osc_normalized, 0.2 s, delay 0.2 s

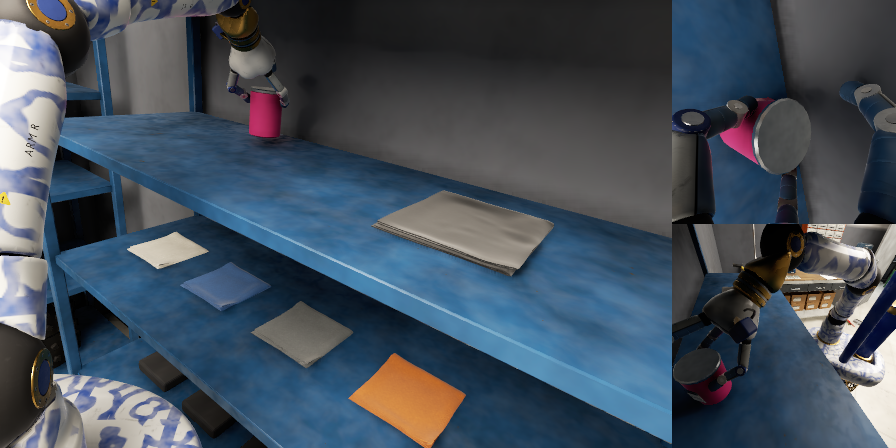R 266 662 1333, 22 72 -66, 93 6 37, 87, tips 0 -37 147, 57 33 147, -39 31 149. Camera 295 -276 1424, 15 91 -39, 99 -13 10

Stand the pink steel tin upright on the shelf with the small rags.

[-0.025, -0.213, 0.009, 0.003, 0.000, -0.018, -0.01, 0.000, 0.000, 0.000, 0.000, 0.000, 0.000, 0.000, 0.000, 0.000]
